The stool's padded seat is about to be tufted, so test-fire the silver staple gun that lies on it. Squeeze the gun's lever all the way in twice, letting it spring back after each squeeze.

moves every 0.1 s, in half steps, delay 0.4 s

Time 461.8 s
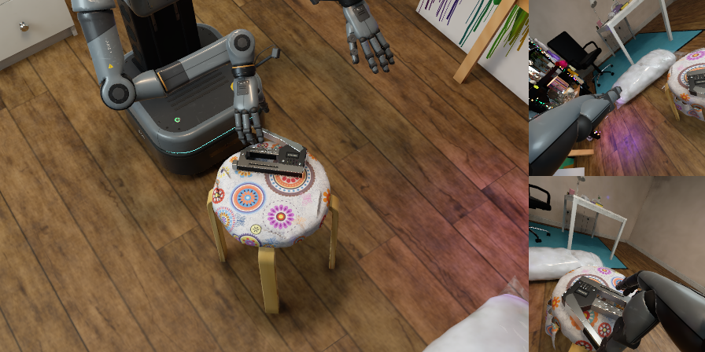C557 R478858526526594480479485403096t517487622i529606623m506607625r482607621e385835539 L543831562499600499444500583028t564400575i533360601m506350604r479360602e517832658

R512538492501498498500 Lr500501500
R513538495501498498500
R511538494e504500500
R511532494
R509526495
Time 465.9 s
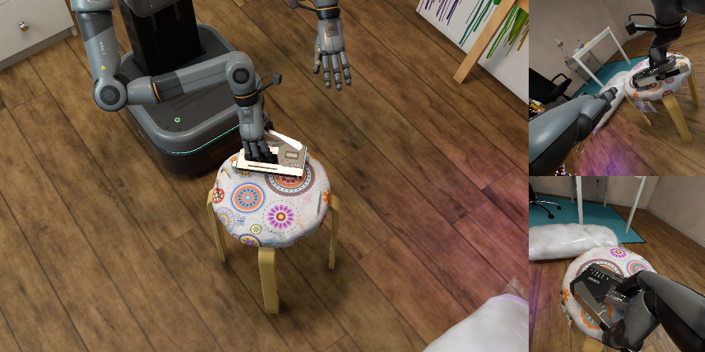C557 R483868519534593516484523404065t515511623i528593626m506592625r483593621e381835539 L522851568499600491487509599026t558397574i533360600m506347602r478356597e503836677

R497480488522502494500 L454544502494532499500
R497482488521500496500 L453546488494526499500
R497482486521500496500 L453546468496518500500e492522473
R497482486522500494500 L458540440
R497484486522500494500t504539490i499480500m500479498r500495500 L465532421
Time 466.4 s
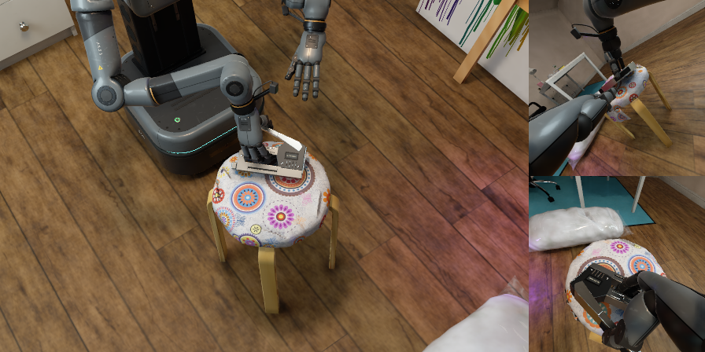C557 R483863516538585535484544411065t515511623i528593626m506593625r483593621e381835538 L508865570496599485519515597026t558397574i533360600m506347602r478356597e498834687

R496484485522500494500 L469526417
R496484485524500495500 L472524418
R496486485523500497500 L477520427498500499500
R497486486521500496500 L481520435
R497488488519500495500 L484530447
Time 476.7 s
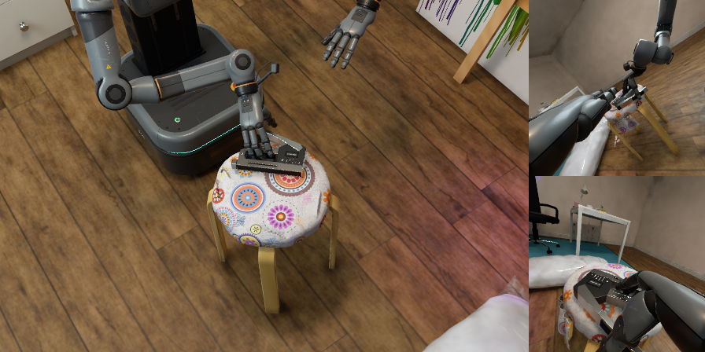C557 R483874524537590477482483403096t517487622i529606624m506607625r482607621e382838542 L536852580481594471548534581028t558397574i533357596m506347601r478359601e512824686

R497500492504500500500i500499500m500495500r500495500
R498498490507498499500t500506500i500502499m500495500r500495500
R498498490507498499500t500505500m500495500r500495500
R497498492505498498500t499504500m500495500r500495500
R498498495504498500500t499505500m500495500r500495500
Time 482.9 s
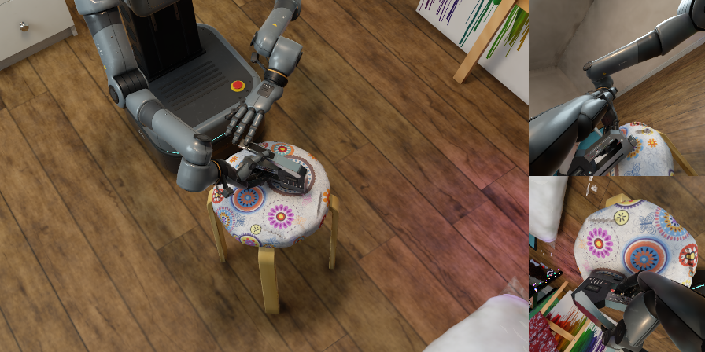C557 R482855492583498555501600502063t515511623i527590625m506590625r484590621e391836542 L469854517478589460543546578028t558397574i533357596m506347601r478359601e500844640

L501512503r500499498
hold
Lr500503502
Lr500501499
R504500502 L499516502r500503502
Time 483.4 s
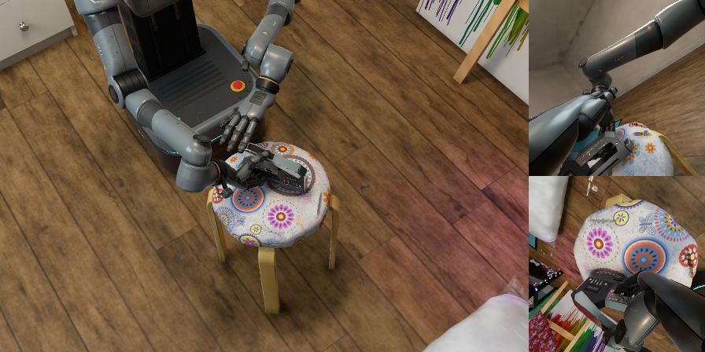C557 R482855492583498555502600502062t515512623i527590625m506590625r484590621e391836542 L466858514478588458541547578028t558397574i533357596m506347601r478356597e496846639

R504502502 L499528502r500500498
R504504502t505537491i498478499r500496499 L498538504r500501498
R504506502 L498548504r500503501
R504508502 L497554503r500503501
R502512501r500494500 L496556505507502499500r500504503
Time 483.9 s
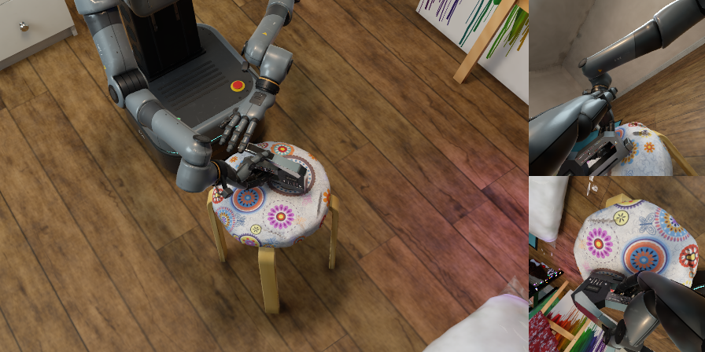C557 R482855492583498555502600502061t514512623i527590625m506590625r484590621e391836542 L466859515479588458541547578028t558397574i533357596m506347601r478355597e496846640

R502514501 L497560507r501508509
R504516500 L497562507r501509513
R504518500 L499566506r501510516
R504520500t507534491i499482498r500494500 L499568506r502512519
R503522499 L500570509r502513521e487506499
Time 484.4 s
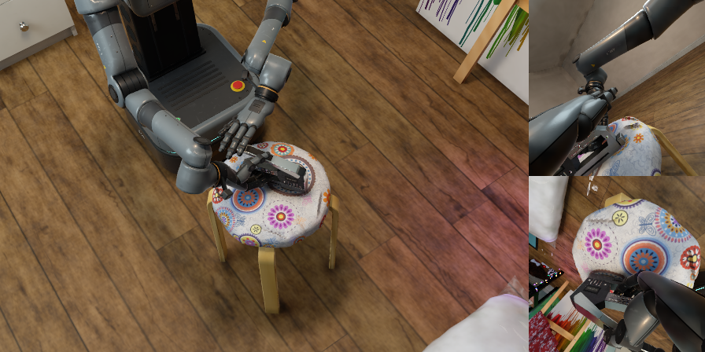C557 R482857492583497555503600501058t514514623i527588625m506588625r484589621e391836543 L465868515479587456542549577028t558397574i533357596m506347601r477346579e495847642

R503524499t509533492r500494499 L500572509r502515524
R503528499503502503500 L500574509r502517526
R503532499i499487499m500490498r500495499 L500576509r503520530
R503534499t509532491i499489499r500495500 L500576509r503522531
R503538499 L500576509r503524533
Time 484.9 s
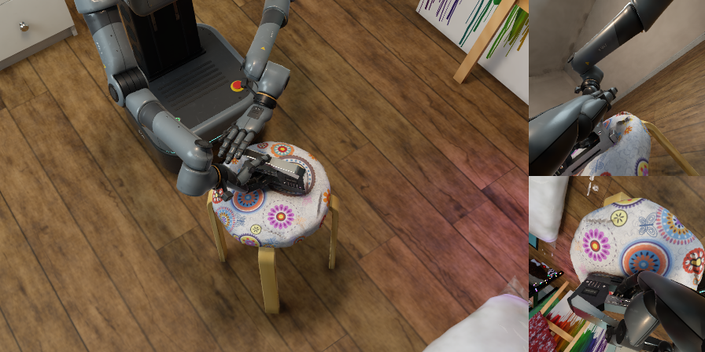C557 R482860492583497555503600500050t512517623i527583625m506584624r484585621e391836543 L464875515480586453542551575028t558397574i533357596m506347601r477344575e493847643

R503542499t506532491i499490499m500493498r500496500 L500578509r503525534
R503544499r500499500 L500576511r503527535
R503546499r500502500e495500496 L500576511r503529536
R501548498e491500496 Lr503528536
Re494502499
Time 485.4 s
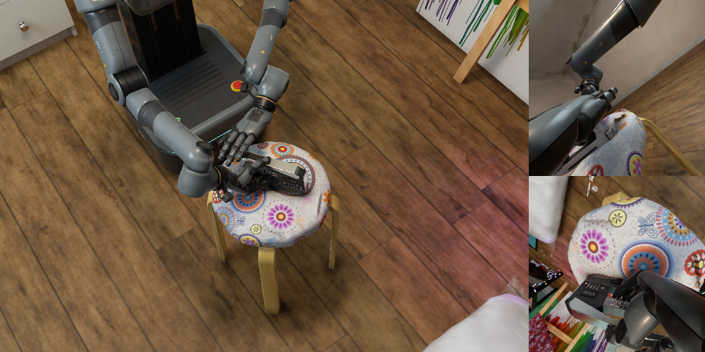C557 R482862492583498555503600500044t513518623i526578625m506577624r484580621e392836543 L463879514480585450542553574028t558397574i533357596m506347601r477344576e493848643

hold
Lr504529539
R500546500 Lr504530540
hold
Lr504531541
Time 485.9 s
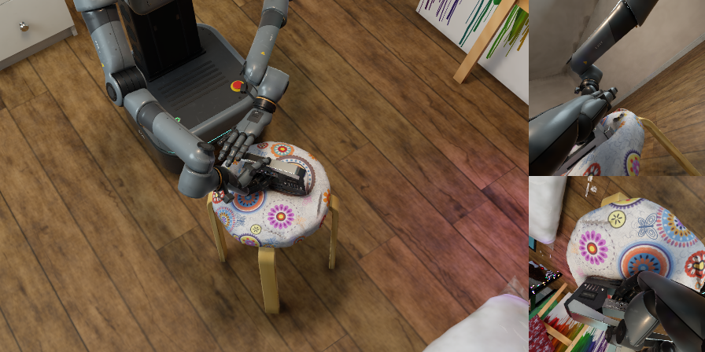C557 R482863492584498555502600500042t512516623i526575625m506575625r485578621e391835541 L463879515480584450542554573027t558397574i533357596m506347601r476342572e492848643

R500544500
R500534500 L500564509r504532541
R500522500t507530493i500496499m500499498 L500556509
R502510501t506522496i501500500m500500499 L502550510r504533541
R502504501504500502500t504515498i501500500m500500499 L503546508
R504498500501498503500t502505500i500498500m500498500r500498500 L503548508r504533540
R504494500497492503500t500498500i500499500m500498500r500499500 L503550508r504534538
R506492501494488504500t500498500i500499500m500498500r500499500 Lr504533537
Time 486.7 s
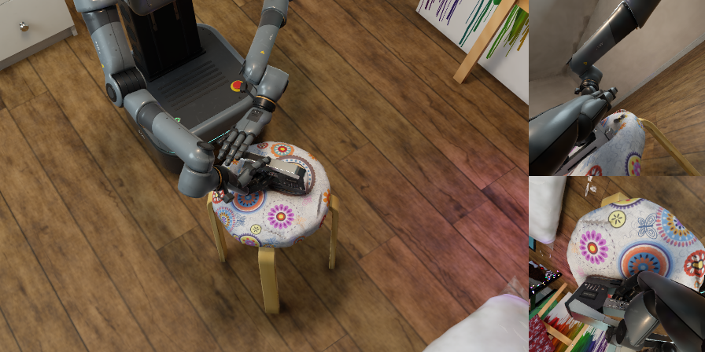C557 R482862492583498555502600500045t512517623i526577625m506578625r484581621e390835541 L463878515480584450542554573027t558397574i533357596m506347601r476342574e492848644

R506492501491486505500t500498500i500500499m500499500r500499500 L506560507
R506492501489486504500t500497500i500500499m500499500r500499500 Lr504532534
R506496501491488505500t505503501i500501500m500499500r500499500
Rt505505500m500499499r500499500 Lr504531534
R503502497t504505500i500499500m500499499r500499500 L508566508
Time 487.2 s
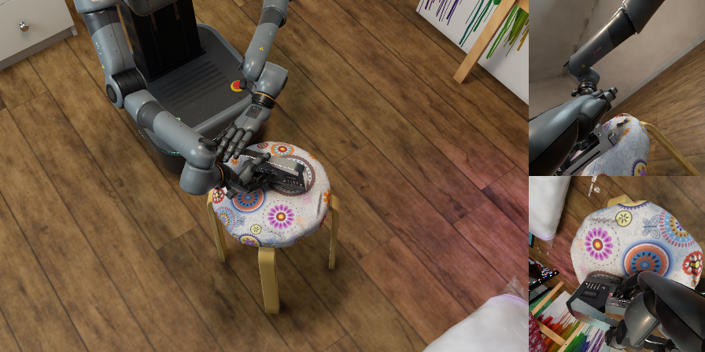C557 R482860493580502560500600496053t512514623i527582625m506584625r484586621e391834540 L462875515480584449543554573027t558397574i533357596m506347601r477346581e492848644

R502504496t501504500i500499500m500500499r500499500 L508568508
R502506496i500499500r500499500 L508570508r504530534
R502510496t500502500i500499500m500499500r500499500 L508574508
R502512496t500502500i500499500m500499500r500499500 L508576508r504530534
L508576506r504530534
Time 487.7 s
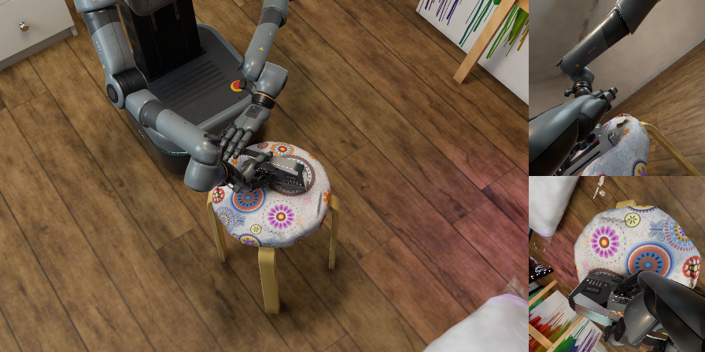C557 R483858493576508565498600490055t517517623i527588625m506589625r484590621e392832538 L462875515481584449543554572027t558397574i533357596m506347601r477346581e492848644

L507578505r504529535
R500510496t500501500
Rt500501500 L508572508r504529535
R502510496t500501500 Lr504530537
Rt500503499i500496500m500498500 Lr504531538
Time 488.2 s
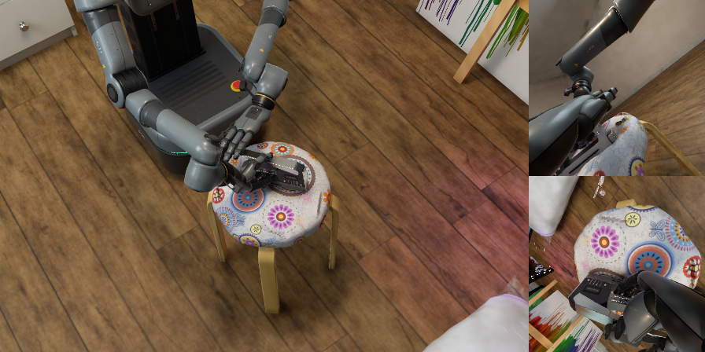C557 R483859493575508565498600490052t517520623i527588625m506590625r483591621e392832538 L462877515481583448543554572027t558397574i533357596m506347601r477345580e492848644

Rt501516497i499488500m500494500r500497500
Rt503529491i499481499m500490499r500495500 Lr504531537
R502510495t503531489i498480498m500490498r500494500 Lr504532537
R501512492t504532488i498479497m500488498r500494500
R501514492t504531489i498478497r500494500
R501514492
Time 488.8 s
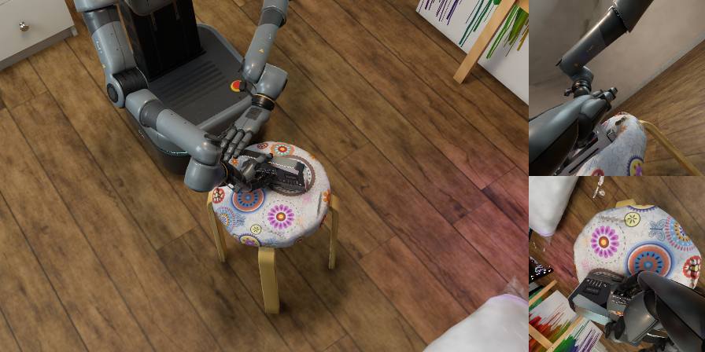C557 R483859493575508565498600490048t517522623i527586625m506588625r484590621e392832538 L462877515481583448543555572027t558397574i533357596m506347601r477344577e492848645

Rt504532488i498480497r500495500
hold
Lr504530535
R501512494
R501516494 L508568508
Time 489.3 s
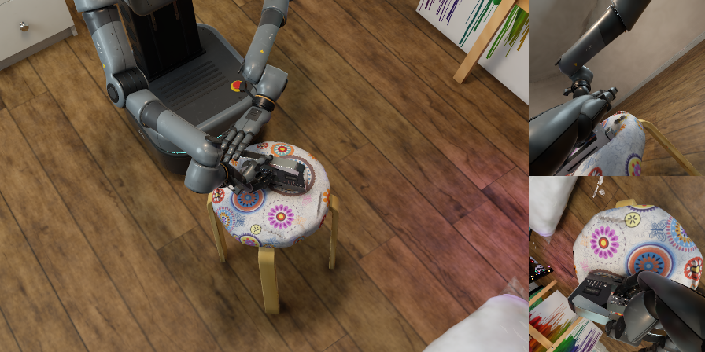C557 R483860493575507565498600491044t516524623i527583625m506585624r484587621e392832537 L462878515481584449543554572027t558397574i533357596m506347601r477345579e493848644

R501520494 L506572507
R501526494 L507574505
R499530493t505533488m500493499r500496500 L507574505
R498534495i499484498r500496500 L506574507
R498538495 L506576507
R498542495t504535488i499484498m500495499r500495500 L506578507r504531536
R498546495501500503500r500495500 L506578507
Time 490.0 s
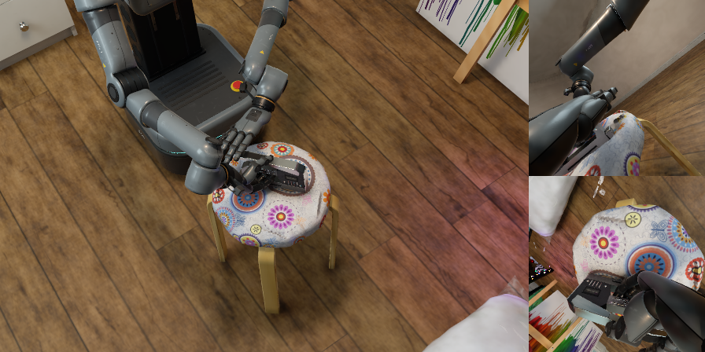C557 R483861493575507565499600491042t516523623i527581624m506583624r484585621e393831537 L463879515481584449543554572027t558397574i533357596m506347601r477344579e493848644

R498548495t504539486i499481496m500494499r500495499 L505572504
R497546497m500495499r500495499 Lr503529529
R498546499r500496500 L505568509
R498544499t504542484i499486496m500498498r500497500 Lr503529529
hold
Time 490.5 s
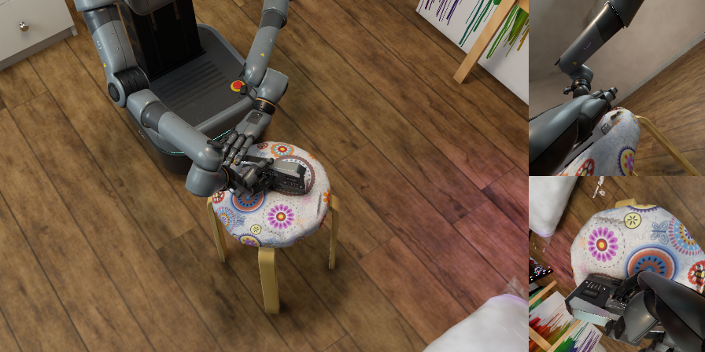C557 R483863492575507565499599490035t517523623i526574624m506574624r485577621e393831537 L463881515480584450543554573028t558397574i533357596m506347601r477348585e493848644

Rr500501500 L504566506
Lr503528529
hold
hold
R498536499 L506548507r503527529
R498530499t504541486i499489497m500501499 L508528506
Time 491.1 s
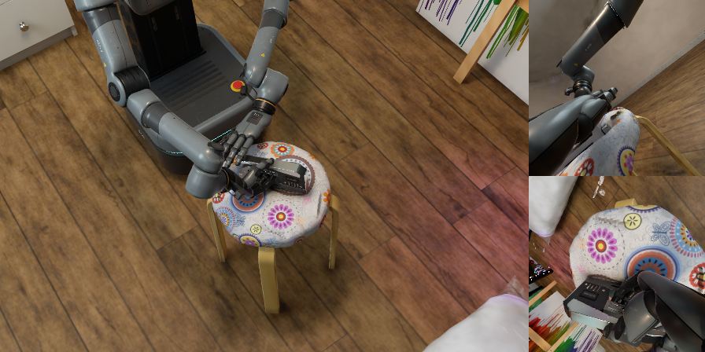C557 R483864492575507565499599490035t516519624i526570624m506570624r485571620e394831537 L463882515480584449542554573028t558397574i533357596m506347601r477348585e493847644

R496520498t503535490i499492498m500502500 L510500502
R496510498t502525495i500495499 L512474499
R498502499t500508499i500498500m500500499 L512452497r503528524
R497494501t500499500i500499500m500500499 L515436496e505496483
R496486498t499500499i500499499m500500499r500500499 L517432496r502516512
R498484499t498501499i501510500m500509500r499508500 L515456500r502521516
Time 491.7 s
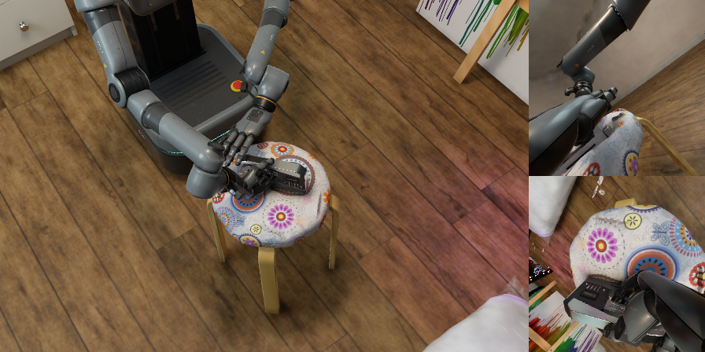C557 R483864492575507565499600491035t517519624i526571624m506571624r485572621e393831537 L463878516480586452543551574028t558397574i533357596m506347601r478353593e493848644

R501484498t497506499i501512499m500511499r499510500 L514458497r502515512
R499484497t497508499i501511499m500511499r499510500 L509464500r501510507
Rt498505500i500502500m500502500r500502500 L507478499r501505503
R498500499t499507501i499494501m500495501r500500499 L505488498r500501500
R498502499t500512500i499489500m500492500r500499500 L502496501r500496497
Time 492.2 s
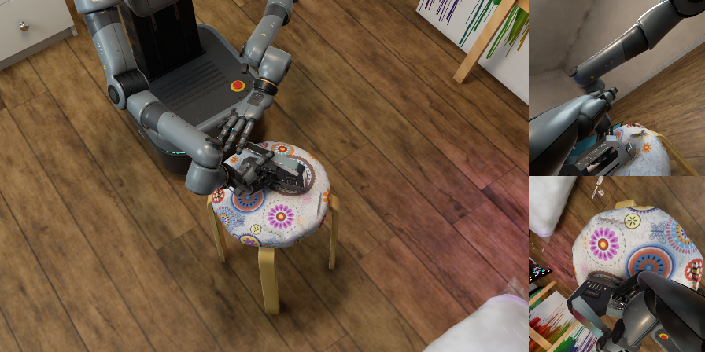C557 R483860492575508565497600491063t519501624i527579625m506580625r484581621e392832537 L465858515479588456543548576028t558397574i533357596m506347601r479366608e496846640

Rt500520500i499487500m500492500r500497500 Lr500497498
Rt500524499i499487499m500493499 L500502500r499487489
Rt500522499i499489499r500497500 Lr499486488
Rt499519499m500494499 Lr499488489
Rt499517500i499491500r500498500 Lr499495494
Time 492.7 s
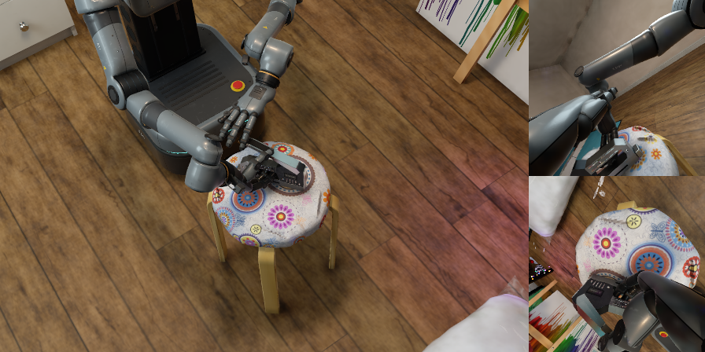C557 R483857492575508565497600491067t518503623i527586625m506586625r484588621e392832537 L466852515479589460542545578027t558397574i533357596m506347601r480373612e498845638

R500502500t499515500i499492500m500495500 Lr500498497
Rt499515500m500496500
Rt499515500i500493500
Rm500496499 L500502500
hold
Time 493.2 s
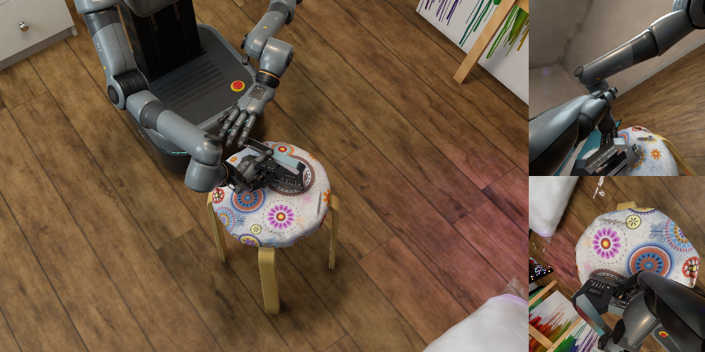C557 R483857492575508565497600491064t518504623i527584625m506585625r484585621e392832537 L466852515479589460542545579028t558397574i533357596m506347601r478357598e498845638

hold
Rt499526498i499487499m500493499r500497500 L495506507
Rt500539494i499480497m500489498r500496500 L491512511
Rt500540494i499479497m500488498r500495500 L493522512
Rt501540493i498478497m500488498 L495532507
R498504499m500488498r500495500 L497544503
L496554500
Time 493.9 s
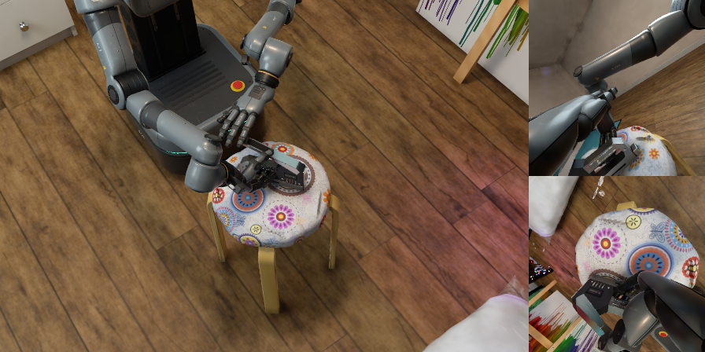C557 R483857492575508565497600491063t518504624i527584625m506584625r484585621e392832537 L465853516479589460542545579028t558397574i533357596m506347601r478356597e497845638

R500504500 L496558500
R500506500 L499566502r500504505
R500506500t505535494m500487498r500494499 L501572503r501507510
R502506501 L501576503r501510515
R503506499t507531494i498478496m500486497r500493499 L501580503r502513519
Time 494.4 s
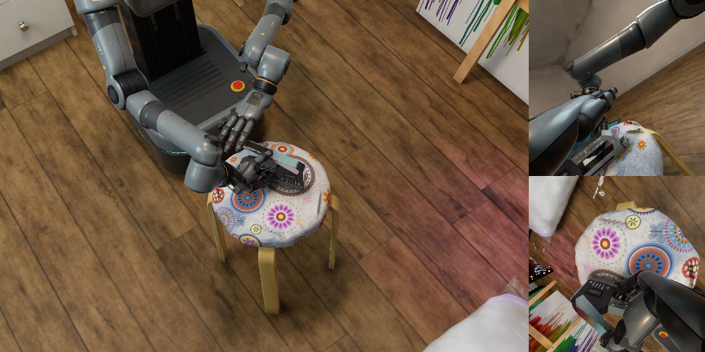C557 R483858492575508565498600491058t515509623i527583625m506584625r484584621e392832537 L464862517479588459542547578028t558397574i533357596m506347601r478351590e495846642

R501504498 L503582503r502517524e486506496
R501502498 L505582504r502519526
R501504498t508527494r500492500 L507582505r502518525
L508580506r503523529
Rt509532491i498475495m500482497r500492500 L508576506r503524531
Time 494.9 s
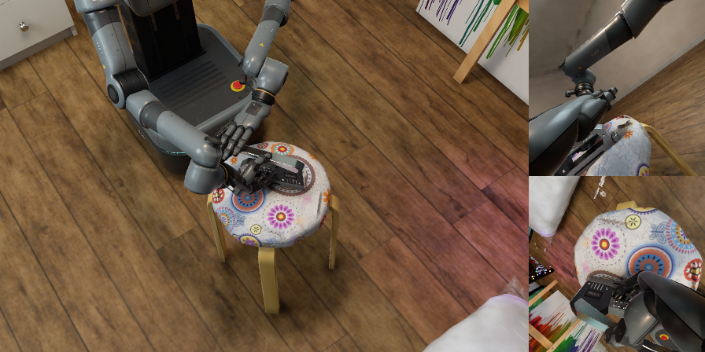C557 R483859492575508565499599490049t514516623i527580625m506582625r484585621e392832537 L462873516480586453544551574028t558397574i533357596m506347601r477344579e494847644

R502504496m500481496r500492500 L508574506r503527534
R502506496 L508572506r503529535
R502510496t509532491r500492499 L508572508r504531537
R502514496 L508572508r504534538
R502520496t510534490m500485496r500493499 L508574508r504535540
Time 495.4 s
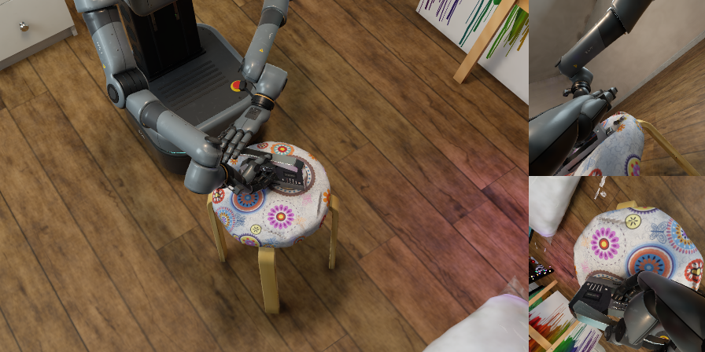C557 R483860493575508565499599489044t514518623i526577625m506579625r484582621e392832538 L462878516481584449544554572028t558397574i533357596m506347601r477344578e493848645

R500526496 L506576507
R500532496 L506578507
R500536496t510536489i499483495m500489497r499495500 L504578506r504535541
R499540497 L503578508r504536541
R499542497t504537489i499484495m500492497r500496500 L503578508
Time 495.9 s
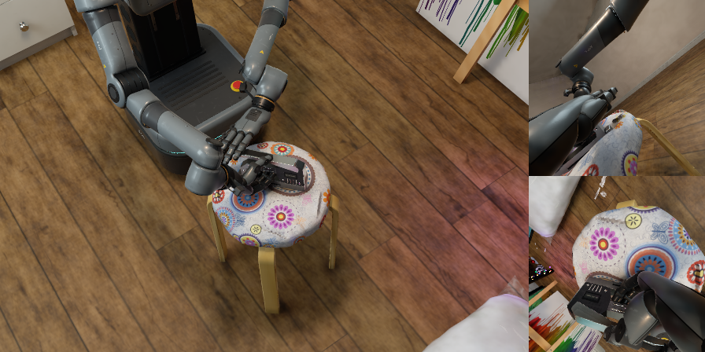C557 R483862493575508565499599489041t515516624i526573625m506575624r485578621e393832538 L462880516481584449543554572028t558397574i533357596m506347601r477343576e493848645

R498540499r500496499 L503566508r504535536
R498540499 Lr504534534
Rr500496499
R498538499 Lr504535534
hold
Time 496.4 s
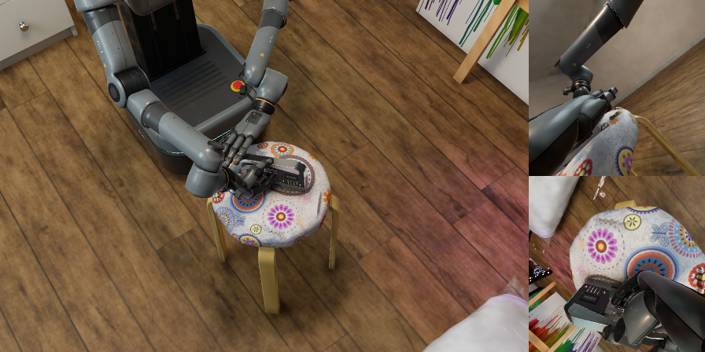C557 R483864492575509565499599488035t517516623i525567623m506568624r485569621e393831537 L462882515480584450543554573028t558397574i533357596m506347601r477347583e493848644

Rr500501500
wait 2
R498530499 L506548507
R498522499t503535491i499491497m500499498r500502500 L508528508
R498514499t503531493i500493498m500500498 L508500506
R498504499t502522496i500495499m500500499r500501500 L509474504
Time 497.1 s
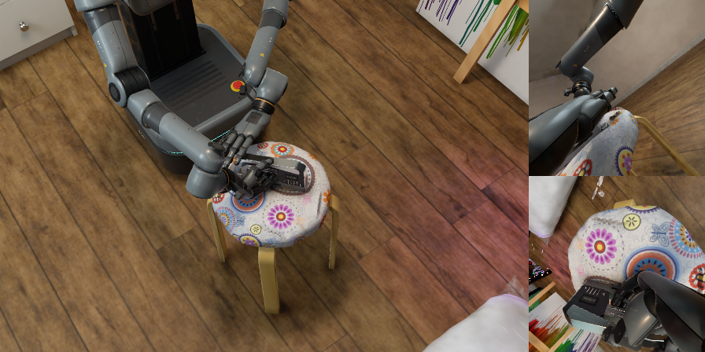C557 R483865492575508565498599489035t516514623i525565623m506566624r486567621e394831537 L462882515480584449543554573028t558397574i533357596m506347601r477348585e493848644

R498496499t501507500i500498500m500499500r500499500 L511452500r503527523
R498488499t500498500i500499500m500499500r500499500 L513438501r503523517
R498482499t500499500i500499500m500500499r500499500 L513432501e504496486
R502480501t498508500i500502500m500502499r500502499 L512456503r502520516
R503480499t498508500i501509500m500509499r499505498 L512456499r502514511
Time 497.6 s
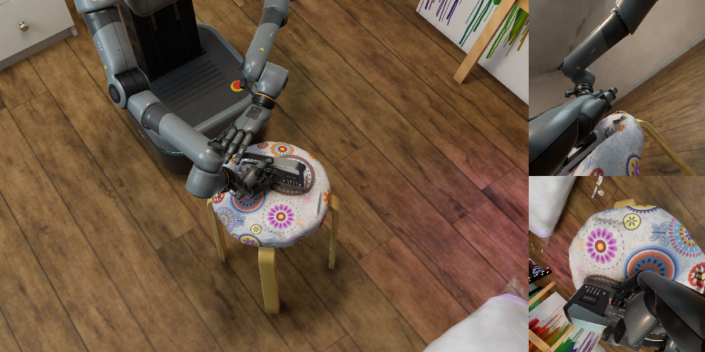C557 R483864492575508565498599490035t516515623i525566623m506567624r485569621e393832538 L462876516479587454543550575028t558397574i533357596m506347601r479361602e493848644

R500482500t497509500i501513500m500511499r499507498 L509462500r501509506
R500488500t497510500i501511500m500509499r499508498 L506476501r501504502
Rt497511500i501508500m500506499 L503488499r500501500
Rt499508500i500497500m500498500r500501500 L500496500r500499499
R500502500t500506500i499493500m500495500r500498501 Lr499489492
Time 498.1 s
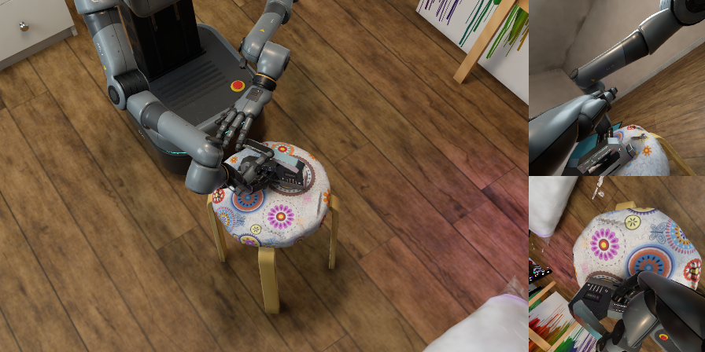C557 R483859492575509565497599490063t519500623i526578624m506580625r484581622e393832537 L464856517479588457543548577028t558397574i533357596m506347601r480370611e496847641

R500502500t501499500i500497500m500497500r500498501 Lr498486488
Lr499486487
Rt500497500 Lr499493493
Lr500496496
R499500502
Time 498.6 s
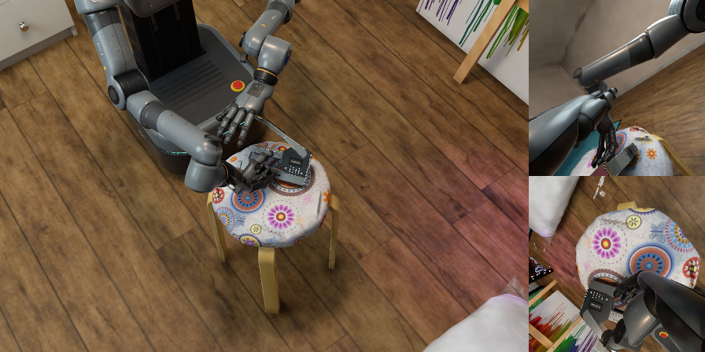C557 R483857492575508565498600491058t516511623i527584624m506586624r484588621e392832537 L465852517479589460542545579027t558397574i533357596m506347601r480370611e497846640

R498496504 Lr500499499
R500494504 L500500500
hold
R499502502
hold
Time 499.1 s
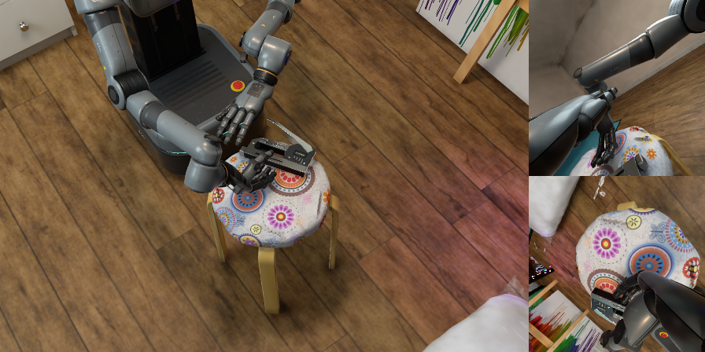C557 R483857492575508565498600491060t517509623i527585624m506585624r484585621e392832537 L465852517479589460542545579028t558397574i533357596m506347601r478356598e497846640

hold
R497488497t500498500i500502500m500502500r500502500 L507496514
R493474495 L517488531
R490462493t500494500i501506500m500506500r500505500 L525480548
R484456491t500498500i500502500m500502500r500502500 L531474559
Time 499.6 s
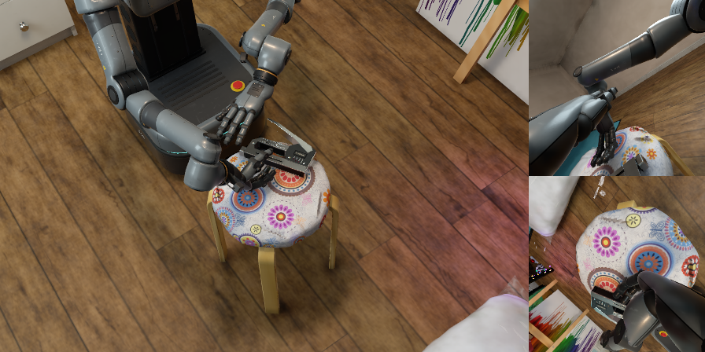C557 R483857493575508565498600491060t517509623i527585624m506585624r484585621e392832538 L465852517479589460542545579028t558397574i533357596m506347601r478356597e497846639

R474452489t500494500i501506500m500506500r499506500 L535474570
R464452488t500498500i500502500m500502500r500502500 L539470576e516484573
R458456491t500493500i501506500m500506500r499506500e467494486 L541468577e514482574
R456458490t500498500i500501500m500502500r500501500e453488477 L541470577
R458462491t500494500i501506500m500506500r499506500e451486477 L538472569502500501500
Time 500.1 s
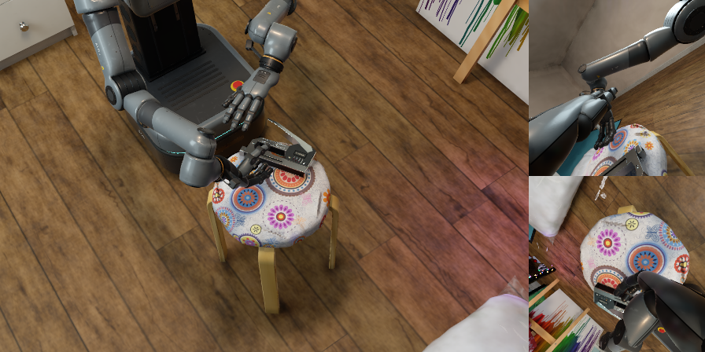C557 R481849491575508565498600491069t517504623i527589625m506590624r484589621e391831536 L470848527479589460542545579028t558397574i533357596m506347601r478356597e500845649

R465466491t500498500i500502500m500502500r500502500e459484480 L532476557
R475476493t500493500i501507500m500507501r499507500e470486485 L525482544
R483482495t501491499i501509499m500510501r499508500e479488489 L517488531
R490490498r499507500e487494494 L508496517
Rr500505500
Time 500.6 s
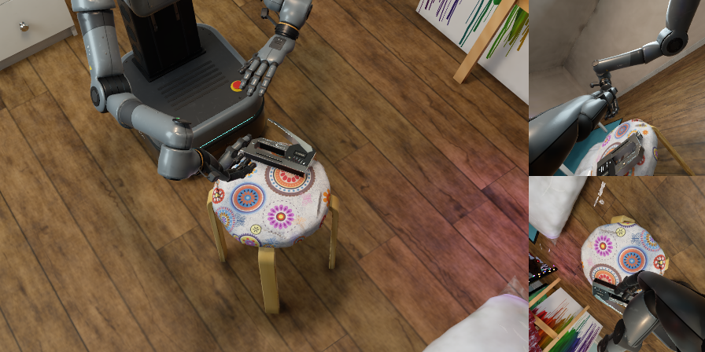C557 R470837489576508565498600490081t516498623i528595625m506595624r483595621e381829532 L481840547479589459542546579028t558397574i533357596m506347601r478356597e504839669

R500502500
hold
hold
hold
hold
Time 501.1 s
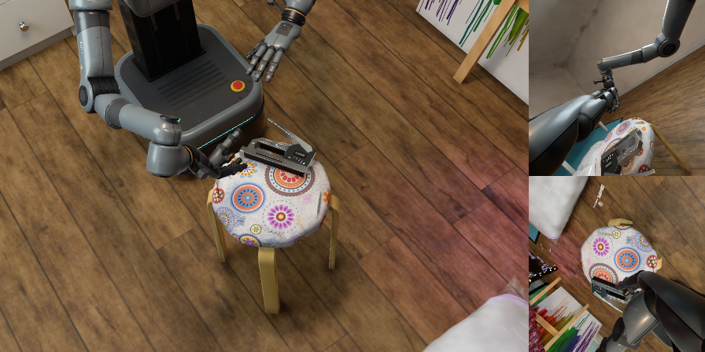C557 R466833488575508565498600491096t517488622i529606623m506607625r482606621e376827530 L485837555479589460542545579028t558397574i533357596m506347601r478356597e505836676

hold
hold
hold
hold
hold
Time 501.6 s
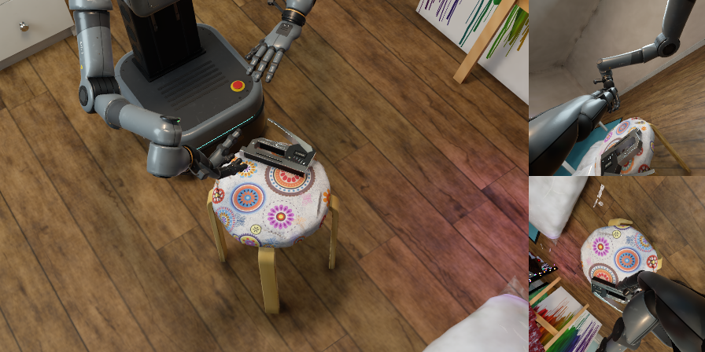C557 R466833488575508565498600491096t517488622i529606623m506607625r482607621e376827530 L485837554479589460542545579028t558397574i533357596m506347601r478356597e505836676

hold
hold
hold
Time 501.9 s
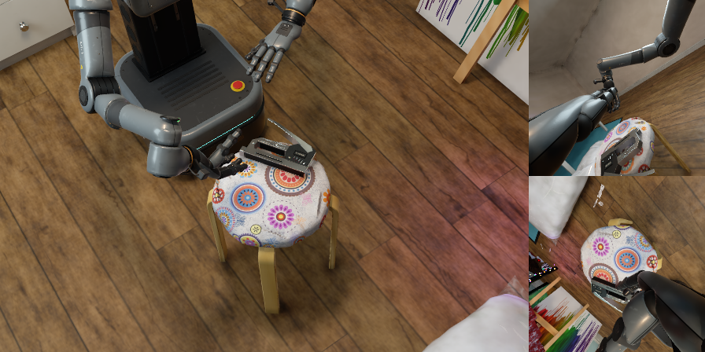C557 R466833488575508565498600491096t517488622i529606623m506607625r482607621e376827530 L485837554479589460542545579028t558397574i533357596m506347601r478356597e505836676

hold
hold
hold
hold
hold
hold
hold
hold
hold
hold
hold
hold
L500498500
done
